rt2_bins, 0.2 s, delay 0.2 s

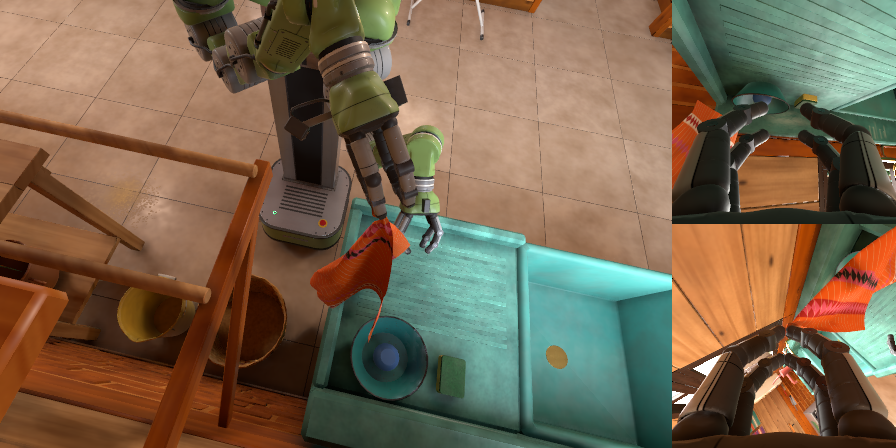R 589 299 593, 63 53 -56, -59 -14 -80, 0, tips 19 -5 148, 18 10 148, -18 5 147, -18 -5 147. L 465 436 178, 72 19 -67, -28 96 -3, 35, tips 18 25 147, 18 -26 147, -18 -26 147, -18 26 147. Camera 790 251 938, -40 -4 -91, -21 98 6

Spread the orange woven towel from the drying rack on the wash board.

0 117 119 125 108 134 141 255 128 128 128 128 128 128 128 128 128 128 128 128 128 128 128 128 128 128 183 128 128 128 128 128 128 128 128 128 128 128 128
